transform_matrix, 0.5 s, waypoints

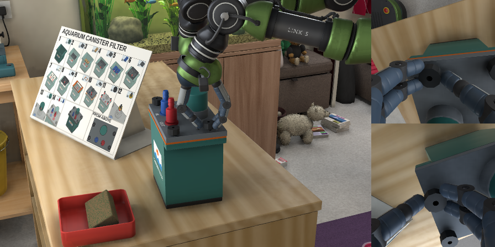R 666 -109 209, 6 12 -99, 1 99 12, 18, tips 0 -18 144, 12 16 146, -12 19 147. L 639 65 209, -13 -4 -99, 99 -7 -13, 18, tips 0 17 144, 12 -19 147, -12 -18 146. Base. Camera 736 1124 672, -4 -91 -40, -100 6 -2
right matrix: -0.998 0.013 0.056 0.666 0.020 0.993 0.120 -0.109 -0.054 0.121 -0.991 0.209; gripper: 0.018; thumb: 0.000 -0.018 0.144; index: 0.012 0.016 0.146; middle: -0.012 0.019 0.147
left matrix: 0.063 0.989 -0.132 0.639 0.997 -0.068 -0.040 0.065 -0.048 -0.130 -0.990 0.209; gripper: 0.018; thumb: 0.000 0.017 0.144; index: 0.012 -0.019 0.147; middle: -0.012 -0.018 0.146
base: 0.000 0.000 0.000

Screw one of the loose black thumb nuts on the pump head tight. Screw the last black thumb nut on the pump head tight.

right matrix: -0.682 -0.729 -0.055 0.667 -0.729 0.674 0.121 -0.108 -0.051 0.122 -0.991 0.208; gripper: 0.035; thumb: 0.000 -0.027 0.145; index: 0.012 0.024 0.146; middle: -0.012 0.025 0.146
left matrix: -0.706 0.706 -0.060 0.638 0.708 0.697 -0.117 0.067 -0.041 -0.126 -0.991 0.210; gripper: 0.034; thumb: 0.000 0.025 0.145; index: 0.012 -0.025 0.147; middle: -0.012 -0.025 0.146
